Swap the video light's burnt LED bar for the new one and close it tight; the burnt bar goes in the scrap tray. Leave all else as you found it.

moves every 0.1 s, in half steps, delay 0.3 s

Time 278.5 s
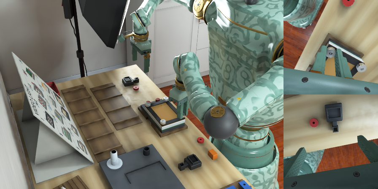C534 R496680571500600500456500590108e525613637 L534689492501600500421500438018e550639422

L499498504502570500500
hold
hold
hold
L500500500500500500500
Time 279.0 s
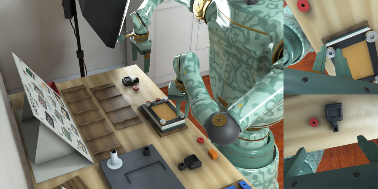C534 R496680571500600500456499590108e525613637 L534689492500600499401500517018e553646424

hold
hold
hold
L500500500500500500500
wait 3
L500500500500500500514
L500500500500500500510
hold
hold
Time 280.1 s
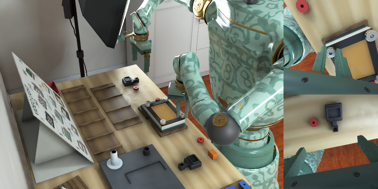C534 R496680572500600500456500590108e525613637 L534689492500600499402500519018e553646424

L502498500500488500500
L501498502500444500500
L501498502501402502500
L501498502501382502500e489472493
L502498500502380500500
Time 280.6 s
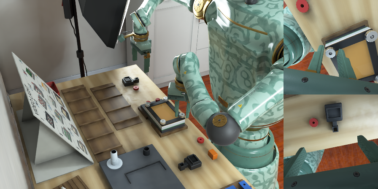C534 R496680572500600500456500590108e525613637 L534689492500600499401501516028e553646424

L502500500500380498500
L500500500500380500500e490468498
L500498500500380500500
L500498500502380500500
L500500500502380500500e492474498
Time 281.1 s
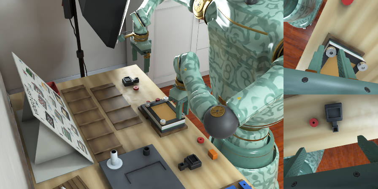C534 R496680572500600500456500590108e525613637 L534689492500600500435500424028e550638422

L502500500500380500500
L502498499500380500500
L502498500500380500500e492472500
L502498500500380500500
L500500500500380500500
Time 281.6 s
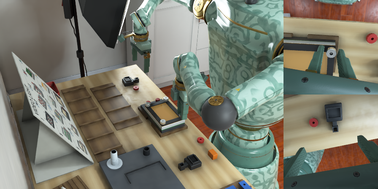C534 R496680572500600500456500590108e525613637 L534689492500600500529500404028e547630422

L500498500500380500500e495472503
L502500500500380500500
L502500499502380500500
L500498498502380500500
L500498498500380500500e495474505
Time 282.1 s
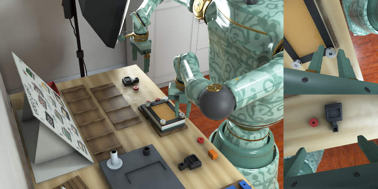C534 R496680572500600500456500590108e525613637 L534689493500600500600500495028e545622422

L500500500500378500500
L500500500500380500500
L502498500500392500482
L502498500500434500500
hold
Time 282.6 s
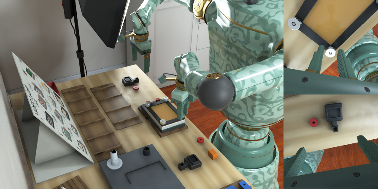C534 R496680572500600500456500590108e525613637 L534689492499600500547500588028e544614424

hold
L500500500502512500500
L500500500500554500500
L502498500500596500500e504530491
L502498500500616500500
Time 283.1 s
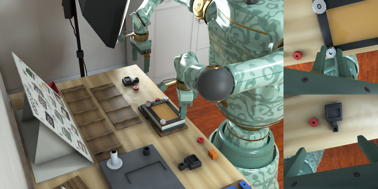C534 R496680571500600500456499590108e525613637 L534689492500600500498500600019e543610425

L501498502500620500500
L500498502500622500500
L500498502500622500500e507534496
L500498502500620500500
L500498502500620500500
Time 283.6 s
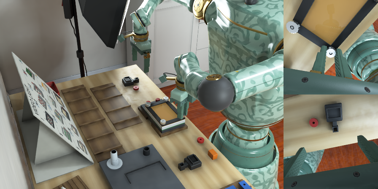C534 R496680571500600500456500590108e525613637 L534689492500600501572500570019e544616423

L500498502500620500500
L501498502500620500500e507532498
L501498502500620500500
L500498502500620500500
L500498502500620500500e508532500
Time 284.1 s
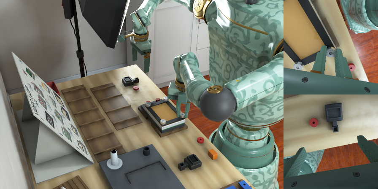C534 R496680571500600500456500590108e525613637 L534689492500600500594500466018e546624422

L500498502500622500500
L501498502500622500500
L500498502500620500500
L500498502500620500500e510534502
L500498502500620500500
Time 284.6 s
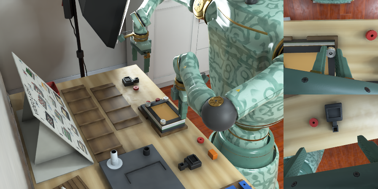C534 R496680571500600500456500590108e525613637 L534689492501600500510500400018e548632422

L500498502500620500500
L500496502500620500500e513534507
L501496502500620500500
L501498502500610500500
L500498502500566500500
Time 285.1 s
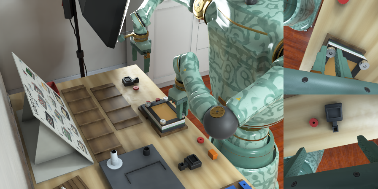C534 R496680571500600500456499590108e525613637 L534689492500600500421500438018e550640423

L500498502500524500500
hold
hold
L500500500500500500500
hold
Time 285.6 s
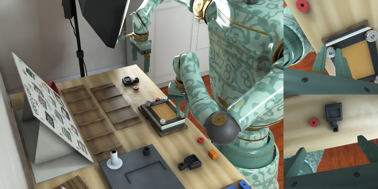C534 R496680571500600500456499590108e525613637 L534689492500600499402501519018e552646424

hold
hold
L500500500500500500500
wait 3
L500500500500500500514
L500500500500500500510
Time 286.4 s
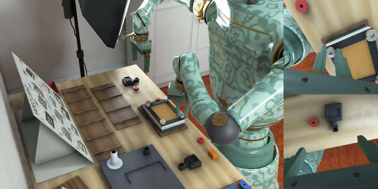C534 R496680572500600500456500590108e525613637 L534690492500600499402500520018e553646424

L502500500500498500500
L502498500500462500500
L501496502501414502500
L501496502501386502500e487468495
L502496500500380500500
L502498500500380498500
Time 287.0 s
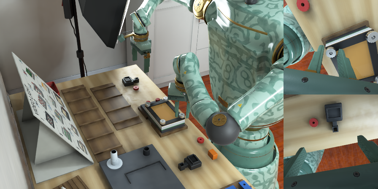C534 R496680572500600500456500590108e525613637 L534690492500600499401501517028e552645424

L500500500502380500500e493472496
L500500500502380500500
L502498499500380500500
L502498500500380500500e490472498
L500498500500380500500
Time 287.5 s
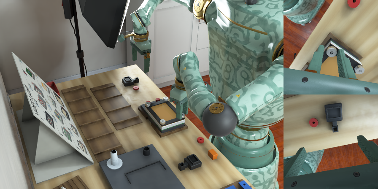C534 R496680572500600500456500590108e525613637 L534689493500600500436500423028e549636422

L500500500500380500500
L500500500500380500500e494472500
L502498500500380500500
L502498500500380500500
L502498500500380500500e493474502
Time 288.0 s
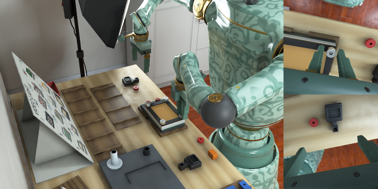C534 R496680572500600500456500590108e525613637 L534689492500600500551500414028e547628422

L500500498500380500500
L500500498500380500500
L500498500500378500500
L502498500500378500500e497474505
L502500500500380502500
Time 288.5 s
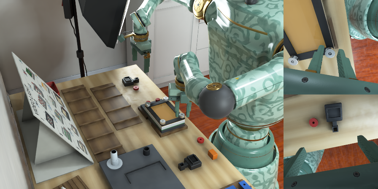C534 R496680572500600500456500590108e525613637 L534689493500600500600500498028e545621423

L500500500500380502500
L500498500502382500482
L500498498502416500500
L502500500500464500500
L502500500500492500500
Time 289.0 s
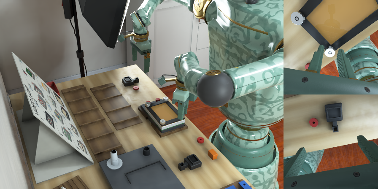C534 R496680571500600500456500590108e525614637 L534689493499600500546501589028e543612425

hold
L502500500500536500500
L502498500500584500500e504530491
L502498500500614498500
L500498500500620498500
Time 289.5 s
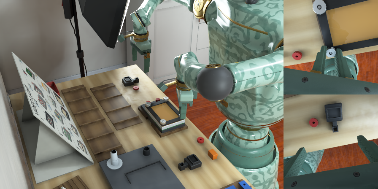C534 R496680572500600500456500590108e525613637 L534689492499600500497500600019e543609425

L500498502500620500500
L501498502500620500500
L500498500500620500500e506532493
L500498500500620500500
L500498502500620500500
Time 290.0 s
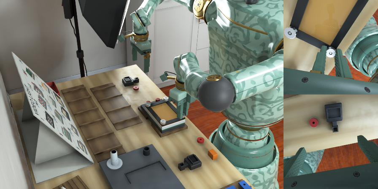C534 R496680572500600500456500590108e525613637 L534689492500600500580500559018e544617423

L501498502500622500500
L501498502500622500500e509532498
L501498502500620500500
L500498502500620500500
L500498502500620500500e508532500
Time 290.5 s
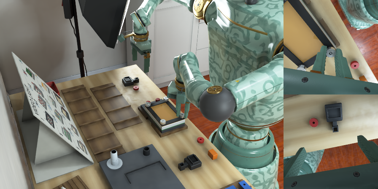C534 R496680571500600500456499590108e525613637 L534689492500600500593500464018e546624422

L500498502500620500500
L501498502500620500500
L501498502500620500500
L500498502500620500500e510534502
L500498502500622500500
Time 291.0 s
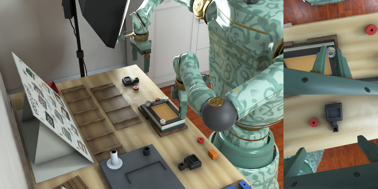C534 R496680571500600500456500590108e525613637 L534689492500600500497500400018e548632422

L500498502500622500500
L500498502500620500500e513534507
L500498502500618500500
L500498502500584500500
L501498502500538500500
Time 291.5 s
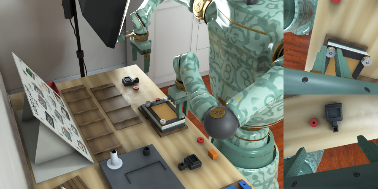C534 R496680571500600500456499590108e525613637 L534689492500600499414500450018e550640423

hold
hold
L500498502500498500514
L500498502500498500510
hold
